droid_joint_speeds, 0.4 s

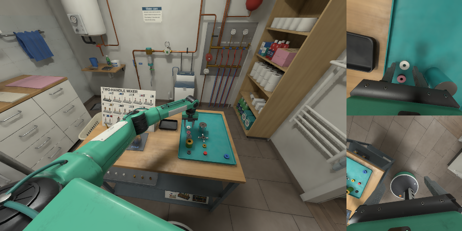R joints 100 83 -81 123 -79 105 -103, 420 -422 1141, 0 0 -100, -57 -82 0, 110. L joints 69 14 -73 52 67 -86 51, 754 132 856, 0 0 -100, 27 -96 0, 48. Torso joints 678. Base. Camera 135 27 1478, 71 26 -65, 35 -94 0

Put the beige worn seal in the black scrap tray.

[0.00, 0.00, 0.00, 0.00, 0.00, 0.00, 0.00, 0.00, 0.11, 0.21, 0.11, 0.39, 0.06, -0.28, 0.12, 0.57, 0.000, 0.000, 0.000, 0.000]
